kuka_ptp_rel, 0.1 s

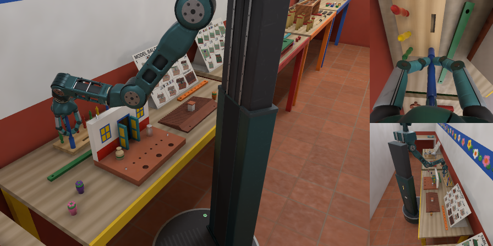R joints 30 29 70 -28 -71 -133, 496 -302 102, 0 0 -100, -26 97 0, 8, tips 0 -11 152, 10 6 152, -12 7 152. Torso joints 730. Base. Camera 424 821 774, -30 -79 -53, -94 35 0

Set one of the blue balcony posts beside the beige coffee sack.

PTP_REL {A1 0.01, A2 -0.01, A3 0.43, A4 0.07, A5 -0.35, A6 -0.21}
GRIP(0.0)
